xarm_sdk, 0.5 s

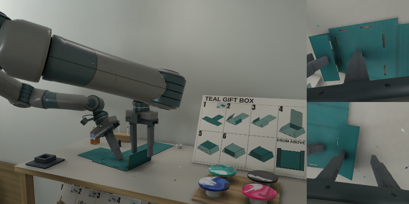R 640 -53 62, 0 0 -100, 17 -99 0, 70. L 618 65 16, 10 -54 -83, -14 82 -55, 0. Base. Camera -81 -884 421, 68 72 -15, 73 -69 -1
right.set_servo_cartesian([640.3, -53.0, 62.0, -179.8, -0.1, 9.7])
right.set_gripper_position(463)
left.set_servo_cartesian([617.6, 65.4, 15.7, -146.5, 0.3, -170.3])
left.set_gripper_position(0)
base.move(0.0, 0.0, 0.0)

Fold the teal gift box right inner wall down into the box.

right.set_servo_cartesian([639.0, -36.7, 35.7, -179.8, 0.0, 9.7])
right.set_gripper_position(201)
left.set_servo_cartesian([616.9, 63.3, 2.0, -147.0, 0.0, -170.4])
left.set_gripper_position(3)
base.move(0.1, 0.0, 0.0)
